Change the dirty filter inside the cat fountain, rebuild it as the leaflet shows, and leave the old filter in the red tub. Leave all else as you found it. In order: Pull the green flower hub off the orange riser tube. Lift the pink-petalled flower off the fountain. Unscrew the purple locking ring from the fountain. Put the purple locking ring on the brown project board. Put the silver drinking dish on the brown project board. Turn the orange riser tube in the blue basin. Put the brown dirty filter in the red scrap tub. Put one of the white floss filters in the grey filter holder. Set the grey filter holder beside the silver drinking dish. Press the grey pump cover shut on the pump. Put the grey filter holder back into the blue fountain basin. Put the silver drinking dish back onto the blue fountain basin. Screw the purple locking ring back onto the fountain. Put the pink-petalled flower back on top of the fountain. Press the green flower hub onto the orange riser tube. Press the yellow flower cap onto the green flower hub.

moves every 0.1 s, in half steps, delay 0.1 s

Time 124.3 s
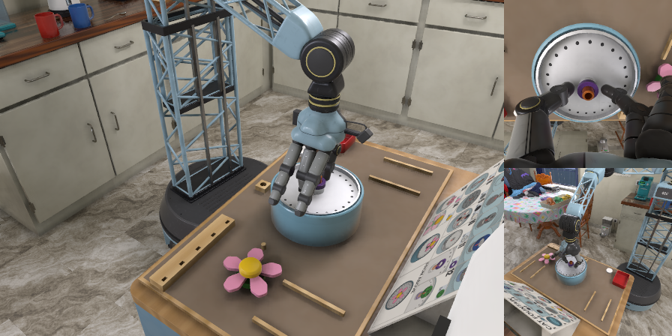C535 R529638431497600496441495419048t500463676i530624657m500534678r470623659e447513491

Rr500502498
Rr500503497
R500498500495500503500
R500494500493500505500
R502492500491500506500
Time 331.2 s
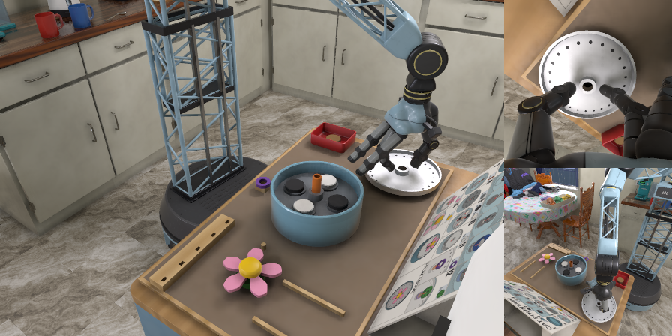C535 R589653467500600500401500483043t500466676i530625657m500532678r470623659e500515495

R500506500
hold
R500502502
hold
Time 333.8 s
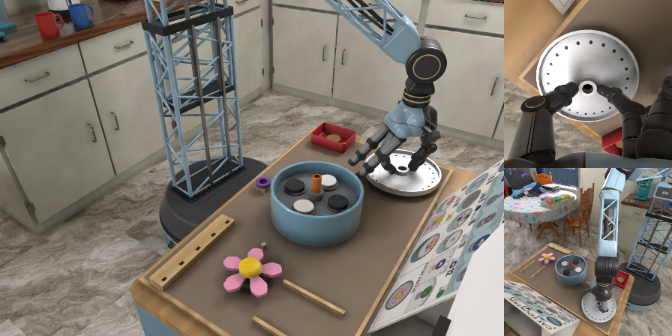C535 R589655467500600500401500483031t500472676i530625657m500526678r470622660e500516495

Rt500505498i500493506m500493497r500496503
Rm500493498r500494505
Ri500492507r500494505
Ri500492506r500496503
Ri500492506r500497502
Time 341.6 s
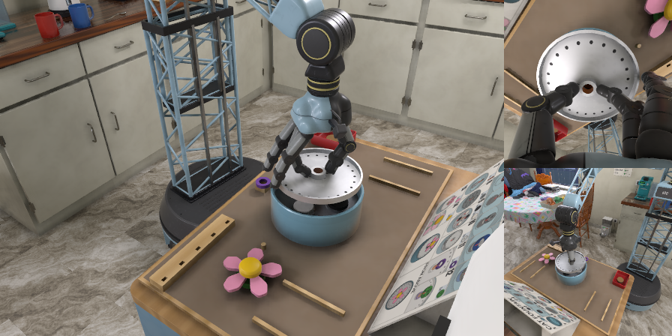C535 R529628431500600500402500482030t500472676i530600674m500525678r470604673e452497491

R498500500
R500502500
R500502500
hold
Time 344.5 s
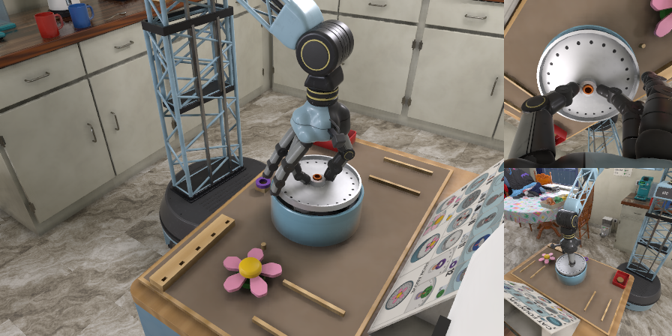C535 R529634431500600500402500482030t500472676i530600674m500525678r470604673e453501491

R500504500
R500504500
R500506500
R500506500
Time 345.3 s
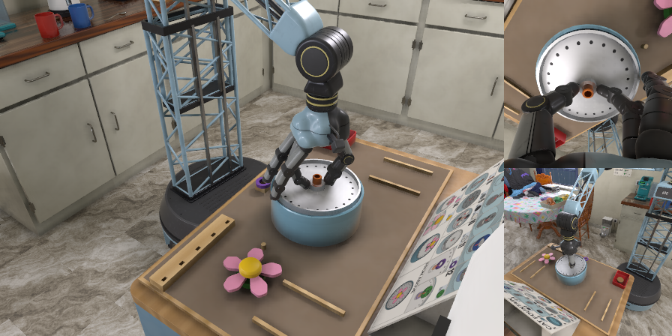C535 R529636431500600500402500482030t500472676i530600674m500525678r470604673e453503491

R500504500
hold
R500502502
hold
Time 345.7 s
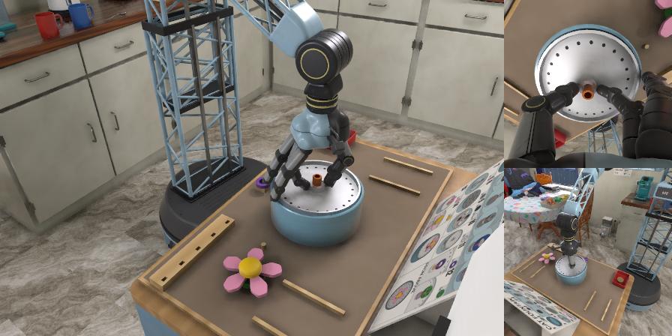C535 R529637431500600500402500482030t500472676i530600674m500525678r470604673e453503491

R500502500
hold
hold
R500500502
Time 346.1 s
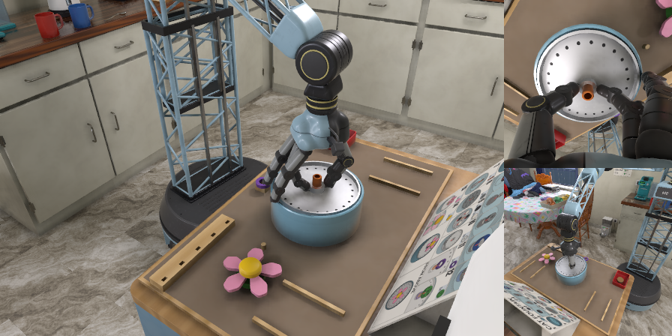C535 R529637431500600500402500482030t500472676i530600674m500525678r470604673e454504491

R500502502
hold
R502502500
hold
R500502500
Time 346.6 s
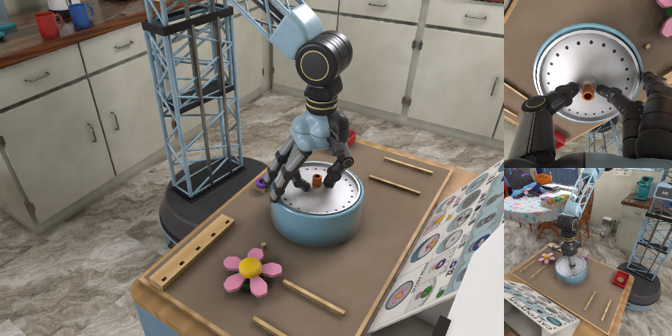C535 R529638431500600500402500482030t500472676i530600674m500525678r470604673e454504491

R500502500
hold
R500498500
hold
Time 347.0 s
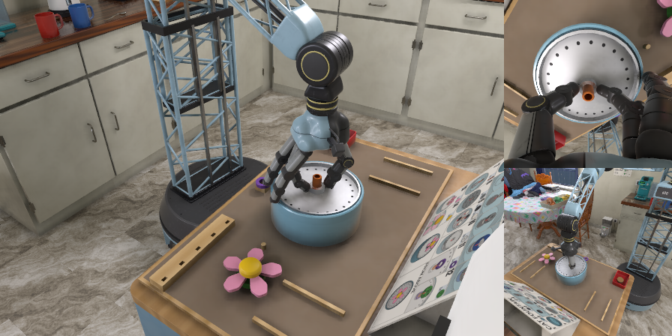C535 R529638431500600500402500482030t500472676i530601673m500525678r470604673e454504490

hold
hold
hold
hold
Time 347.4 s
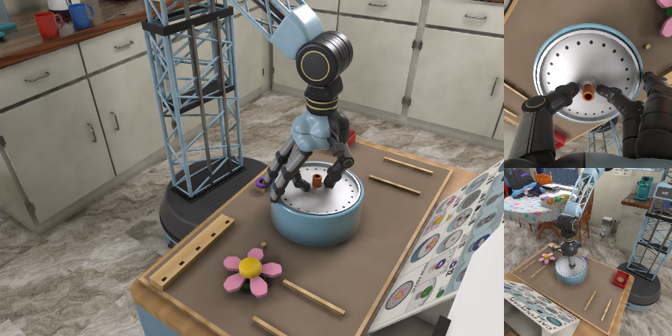C535 R529638431500600500402500482030t500472676i530601673m500525678r470604673e454504491

R500500500t500503499m500496499
Rt500501500i500499500m500499500
Rt500499500i500499500m500501500
Ri500501500
Rt500499500i500500501m500501500
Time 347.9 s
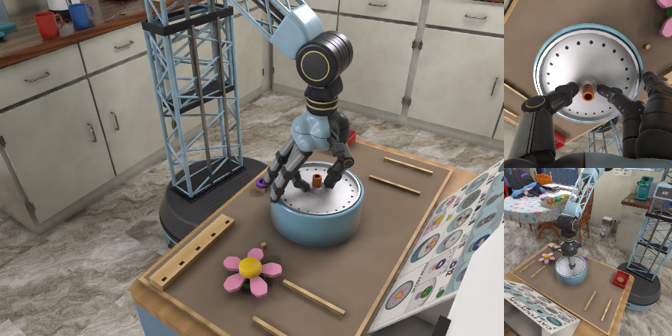C535 R529638431500600500402500482033t500471676i530601673m500527678r470604673e454504491

Rt500498500m500501500
Rt500495500i500499500m500504500
Ri500501499
Rt500497500i500501499
Ri500499500
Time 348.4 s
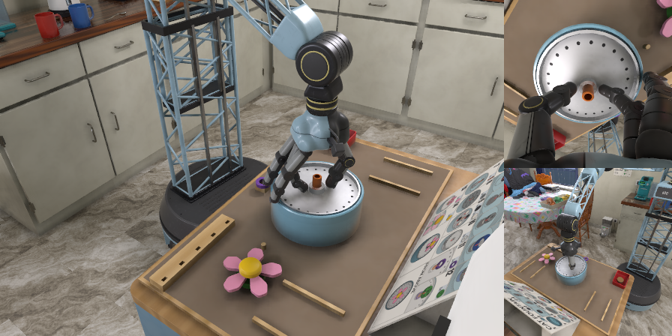C535 R529638431500600500402500482041t500467676i530602673m500531678r470604673e454504491

Ri500507496r500507496
Ri500510494r500509494
Ri500511493r500510493
Ri500512492r500510492
Ri500512492r500512491
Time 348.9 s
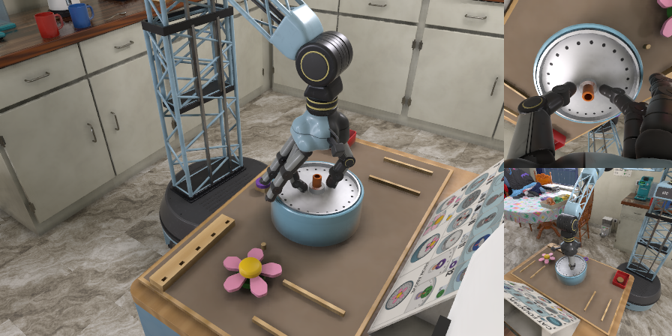C535 R529638431500600500402500482041t500467676i530613666m500531678r470611668e454504491

R500496500i500510492r500509493
R500486500i500506495r500506495
R500474502500502500500t500499500i500504496m500501500r500505496
R500466502i500503497
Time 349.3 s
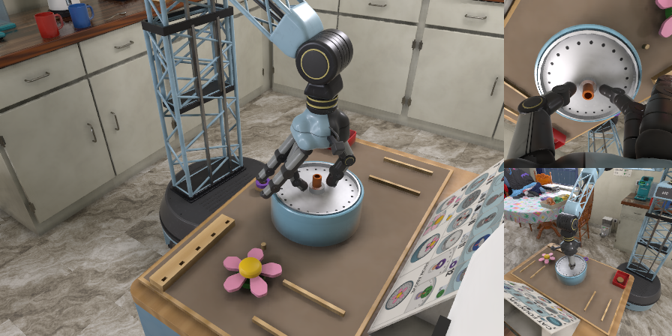C535 R529636431500600500401500483041t500467676i530621660m500531678r470618663e453502491

R500462502t500498500i500504496m500502500r500505496
R497458504500500502500i500505496r500505496
R492462509i500505496
R485476514
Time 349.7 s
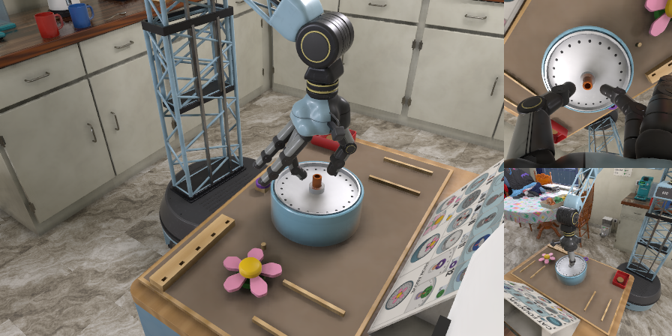C535 R529628432499600499401499483045t500465676i530624658m500533678r470623659e451496491

R478492521502500502500t500499500m500501500r500502498
R470500529501500504500
R464500534499500506500m500501500r500503497
R458498541499500506500
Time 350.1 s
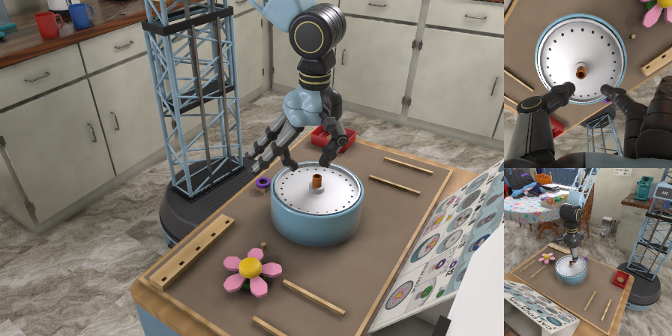C535 R523627437497600499401497483046t500464676i530623658m500534678r470622659e447491493

R456500545499500506500t500499500m500501500
R454498545501500506500
R454502545
R456506541
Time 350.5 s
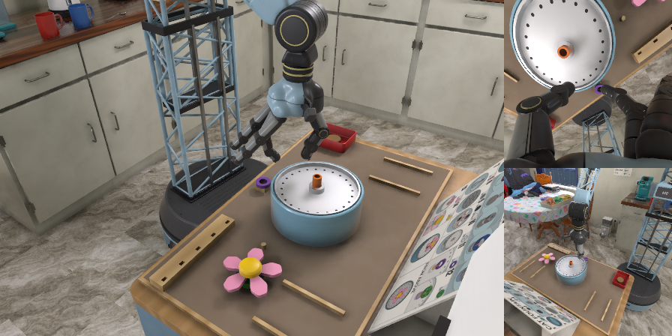C535 R513627446493600499402493483047t500464676i530623658m500534678r470622659e442484495

R459516539500500502500
R459524535
R463532536t500499500m500501500
R466536531
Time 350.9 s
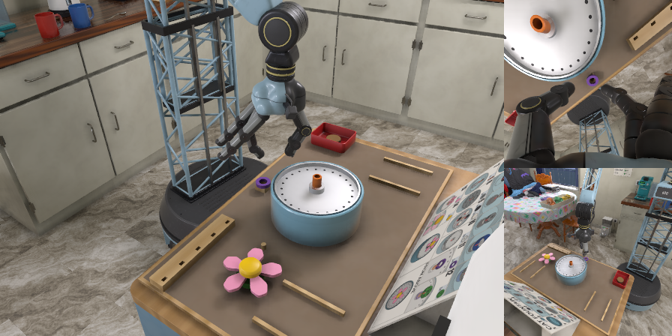C535 R505631454493600498402492483048t500464676i530623658m500534678r470622659e437483496

R475538524
R483538515
R490540512
R492540509
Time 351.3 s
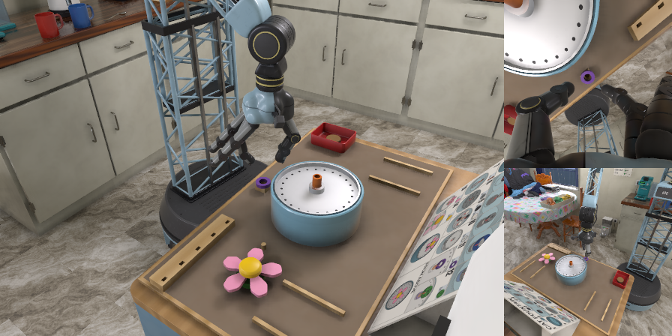C535 R501639458493600498402493483049t500463676i530623658m500535678r470622659e435486496

R493540507
R495538503
R497538504
R499536504
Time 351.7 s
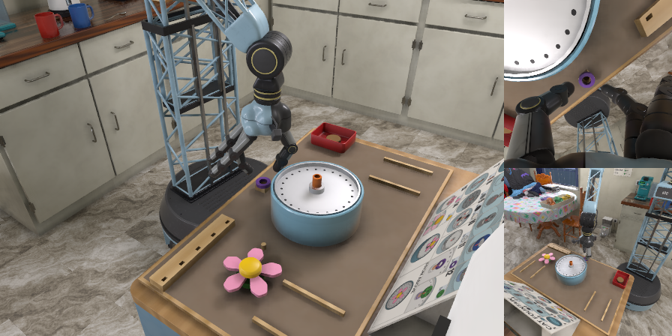C535 R500647459493600499402493483049t500463676i530623658m500535678r470622659e436492495

R500528502
R500516502
R500504500
hold
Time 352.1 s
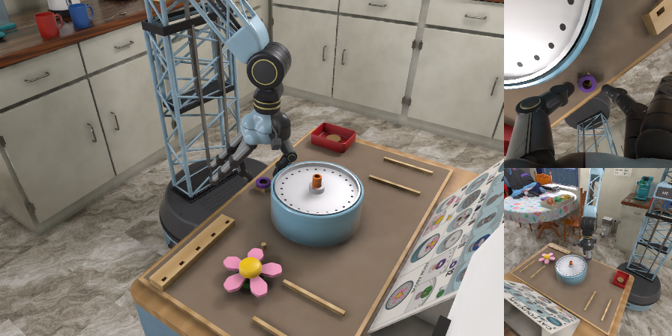C535 R500651459493600499402492483049t500463676i530623658m500535678r470622659e437495494

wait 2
R500500500500498500500
R500500500500494500500
R500502500500488500500e492506501
R500502502500484500500
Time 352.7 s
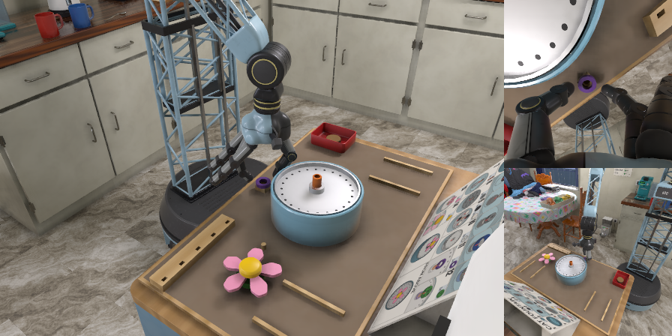C535 R500651459493600498403492479049t500463676i530623658m500535678r470622659e437495494

R498504502500480498500m500499500
R498506502500478498500
R498506500500478500500
R500508500500478500500
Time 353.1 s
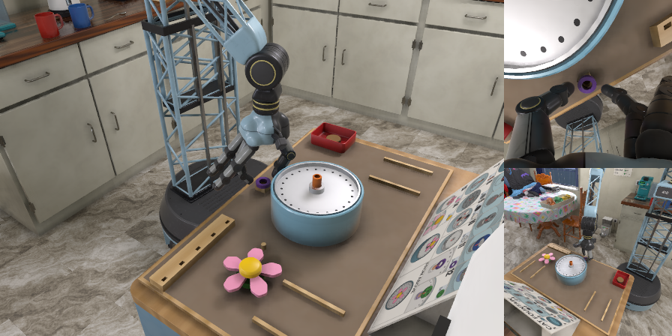C535 R499652459494600497407493465048t500463676i530623658m500534678r470622659e436496494

R502508500500476500500t500501500
R500510502500478500500
R500508502500482500500m500499500
R500510500500486500500
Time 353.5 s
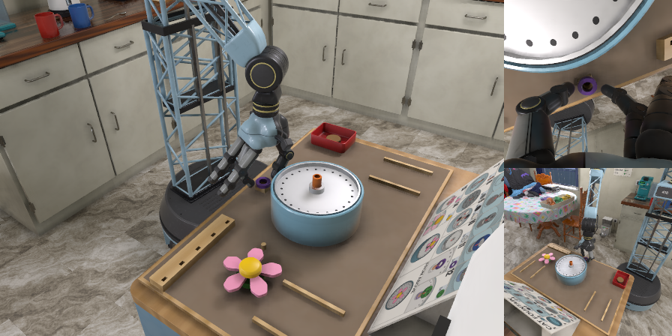C535 R500654459494600497413493451047t500464676i530623658m500534678r470622659e436497494

R500510500500488500500
R500510500500490500500
R500508500500494500500
R500504500500496500500
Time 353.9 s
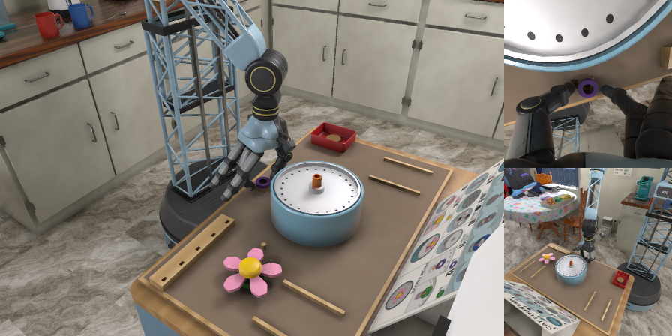C535 R500656459494600496417493445047t500464676i530623658m500534678r470622659e436499494

hold
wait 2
R498500500t500502500m500498500r500502498
Rt500506500m500495500
Rm500495500
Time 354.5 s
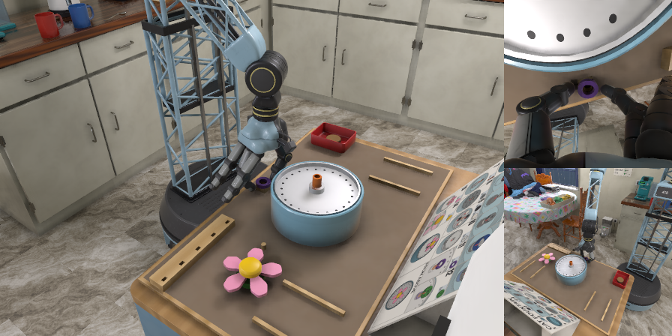C535 R499657459494600496417493444045t500464676i530623658m500533678r470622659e436499494

Rt500506500m500495500
Rt500506500m500495500
Rt500503499i500501499m500496499
Rt500505498i500498502m500491497r500500499
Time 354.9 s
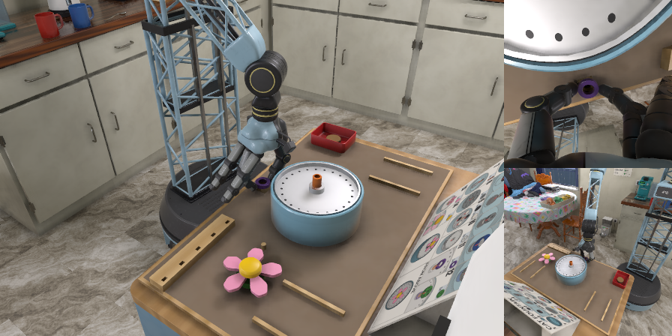C535 R499657459494600496417493444035t500470676i530623658m500528678r470621660e436499494

Rt500507497i500494505m500487496r500495504
Ri500491507r500492506
Rt500508498i500490507r500493505
Ri500493505r500496503
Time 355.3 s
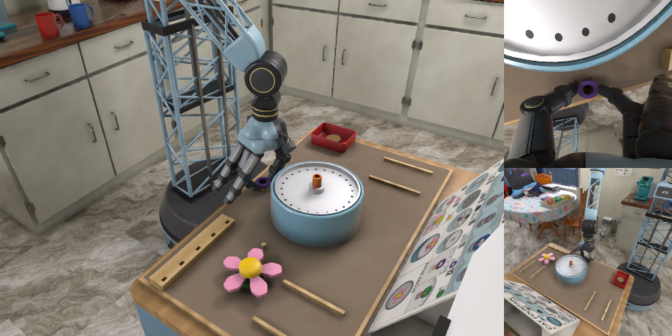C535 R499657459494600496417493444033t500471675i530611668m500527678r470610669e436499494

Rr500499500
Ri500501499r500501499
hold
hold
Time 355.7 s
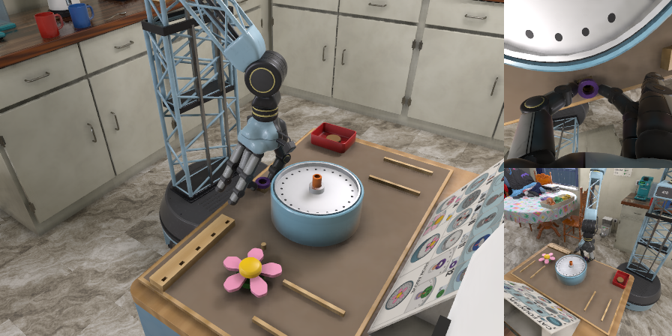C535 R499657459494600496417493444033t500471676i530604673m500527678r470604673e436499494

R500488500
R500478500
R502468500500502500500
R502466502
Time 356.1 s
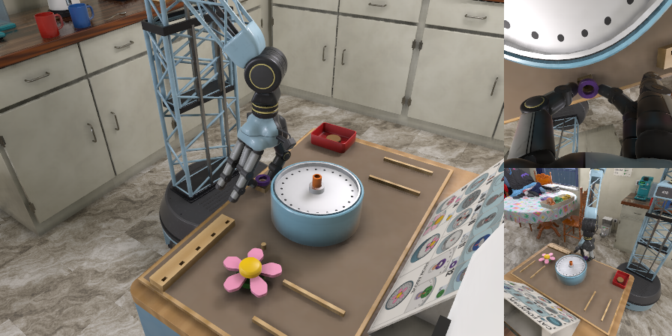C535 R499653459494600496417493445033t500471676i530603673m500527678r470603673e435496494

R502462500
R500458500
R502454498e488470508
R502452498
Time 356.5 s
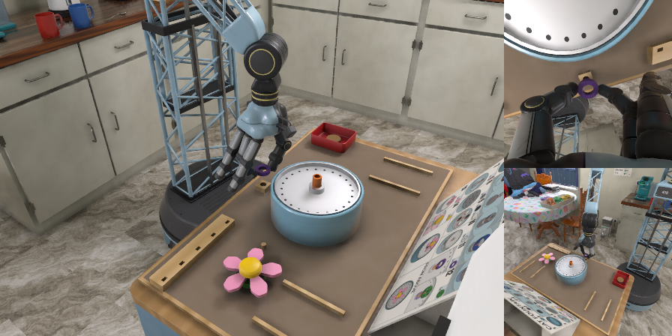C535 R500645459494600496417493445033t500471676i530603673m500527678r470603673e434490495

R505452495
R508454491
R515456486
R524458480
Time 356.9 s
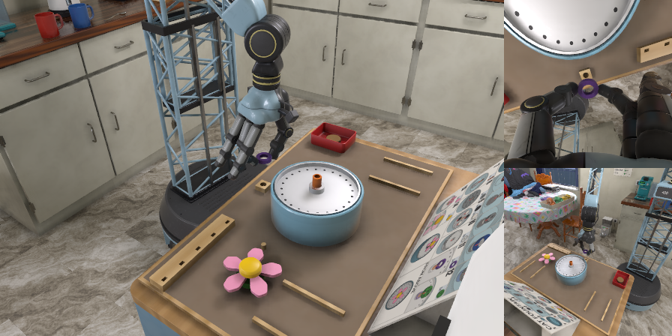C535 R501635457494600496417493445033t500471676i530603673m500527678r470603673e433483497

R531462473
R534468469
R538476466
R538482466
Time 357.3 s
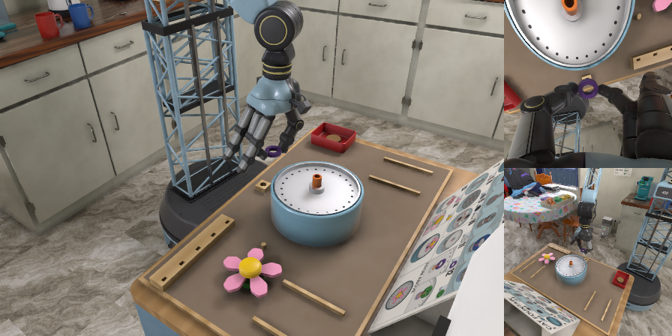C535 R508628451494600496417493445033t500471676i530603673m500527678r470603673e437482496

R539486464
R537488464
R539490462
R539492464
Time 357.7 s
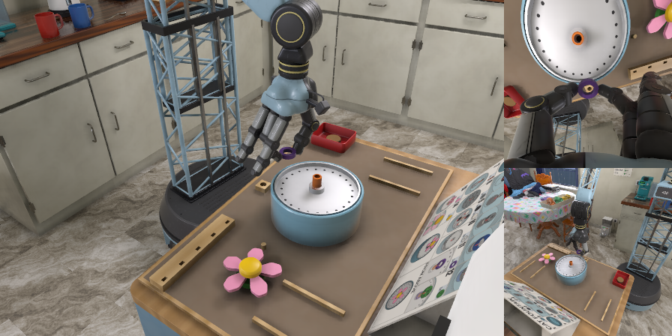C535 R516626444494600497417493445033t500471676i530603673m500527678r470603673e443485494

R537494464
R535496465
R534498467
R534502469
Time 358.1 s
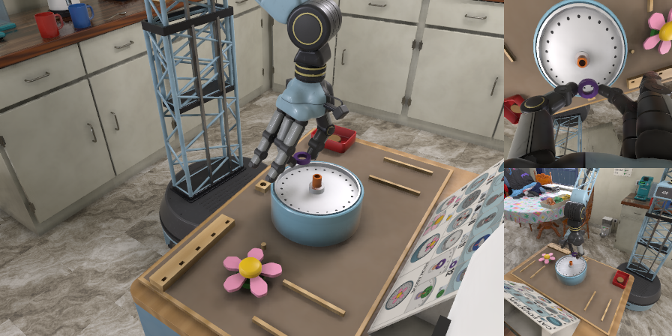C535 R523625437494600497417493445033t500471676i530603673m500527678r470603673e450489493

R529506473
R525510476
R517516485
R510520492498500500500
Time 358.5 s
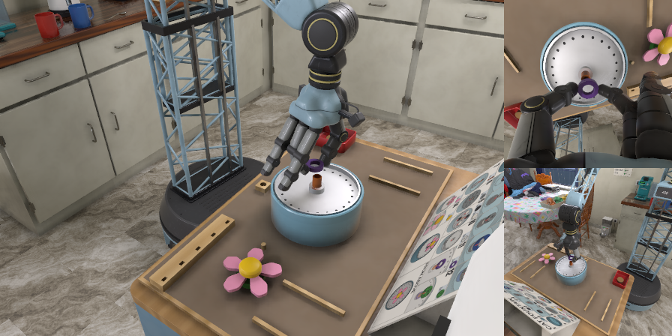C535 R528627432494600497417493445033t500471676i530603673m500527678r470603673e455494491

R505512497
hold
R500500500
hold
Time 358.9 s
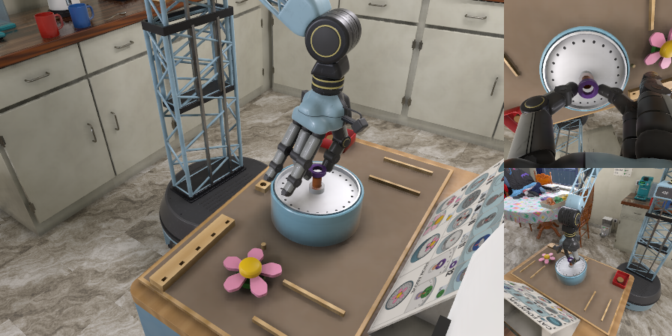C535 R529629431494600496417493445033t500471676i530603673m500527678r470603673e456495491

hold
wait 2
R500502500
R502504500
R502506502
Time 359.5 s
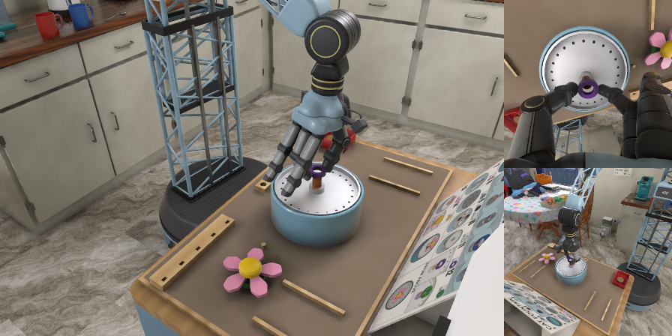C535 R529629431494600496417493445033t500471676i530603673m500527678r470603673e456495491

R502506502
R500506502
R500506500
R500506500
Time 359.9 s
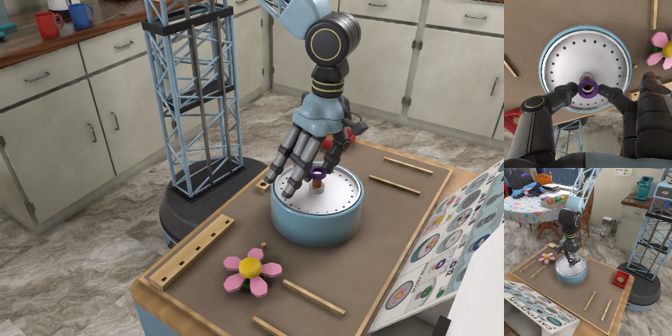C535 R529630432494600496417493445033t500471676i530603673m500527678r470603673e456496491

hold
R500504500
R500504500
R500506500
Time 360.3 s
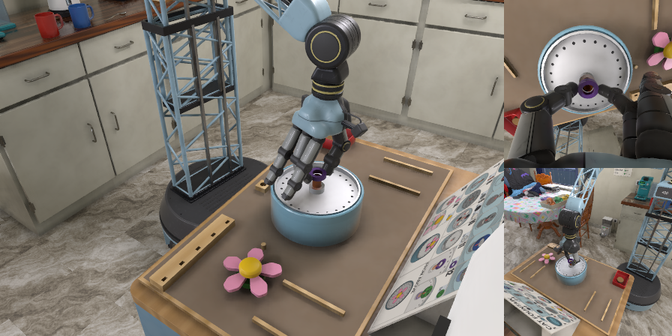C535 R529632432494600496417493445033t500471676i530603673m500527678r470603673e457497491

R500504500
R500504502
R500504502
R502504500
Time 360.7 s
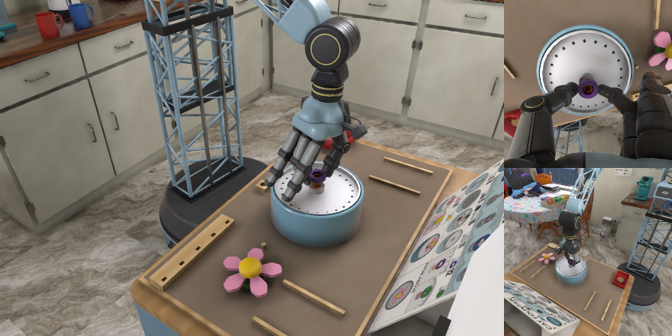C535 R529633432494600496417493445033t500471676i530603673m500527678r470603673e457497491

R502504500
R500504500
R500504500
R500504500
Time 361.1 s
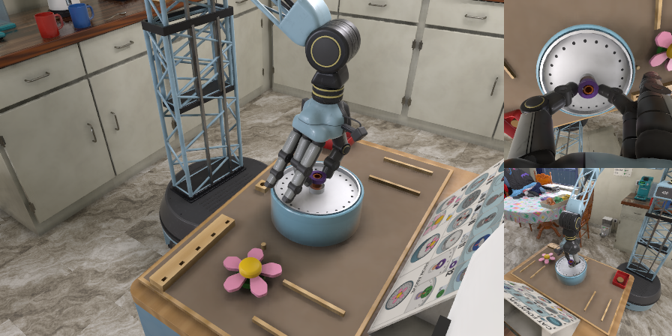C535 R529633432494600496417493445033t500471676i530603673m500527678r470603673e457498491

R500504500
R500504500
hold
hold
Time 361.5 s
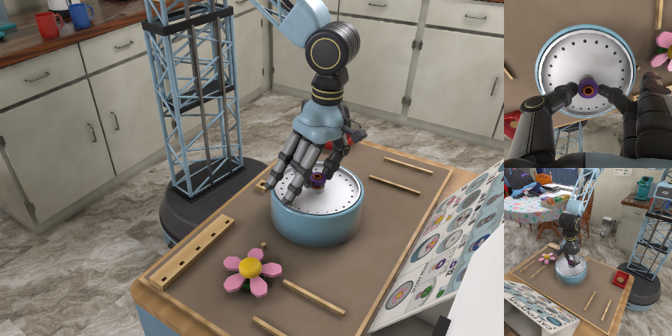C535 R529634432494600496417493445033t500471676i530603673m500527678r470603673e457499491

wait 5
R500502500
R500504500
R500504500
R500504500
R500504502
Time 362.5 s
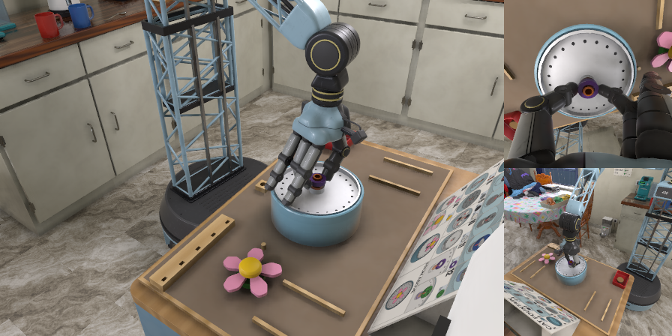C535 R529635432494600496417493445033t500471676i530603673m500527678r470603673e457499491

R500506502
R500506500
hold
R500504500
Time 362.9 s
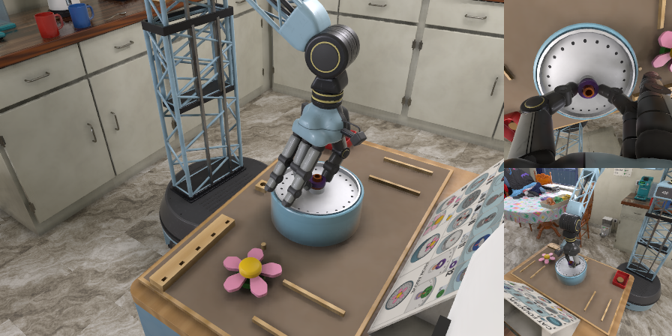C535 R529636432494600496417493445033t500471676i530603673m500527678r470603673e457500490

hold
hold
R500502500
hold
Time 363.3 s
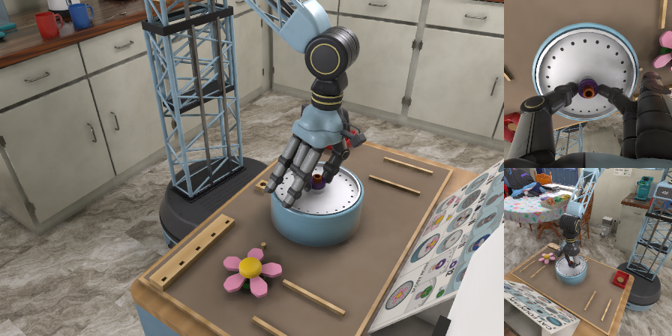C535 R529637432494600496417493445033t500471676i530603673m500527678r470603673e458500490

R500502500
R500502500
hold
R500502500
R500504500
hold
